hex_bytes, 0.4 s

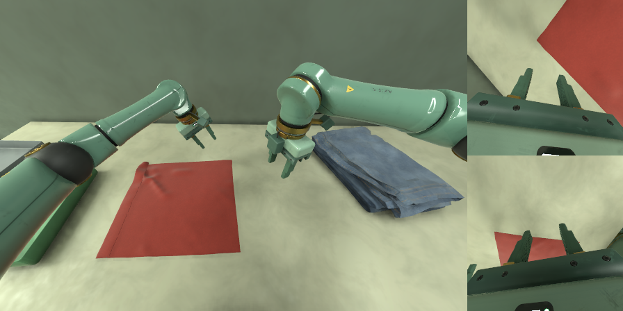R 125 330 281, -1 100 1, 43 1 -90, 51. L -101 394 463, 35 93 13, -78 37 -50, 46. Base. Head 0 46. Camera 1304, 0 72 70, 100 0 0

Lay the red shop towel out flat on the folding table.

5A493B88B7FE80569A8968CD7658986B07956F7957800800800800800
